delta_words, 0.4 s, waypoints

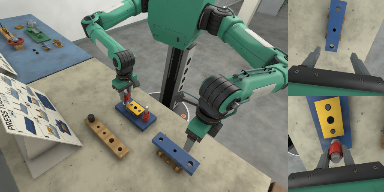R -61 554 559, 0 100 0, -69 0 -72, 31. L 192 453 271, -1 100 0, 69 1 72, 80. Camera 631, 4 70 72, 100 -6 0

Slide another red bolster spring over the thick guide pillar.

R left 1 down 10 tipaway 0 close 10 L right 0
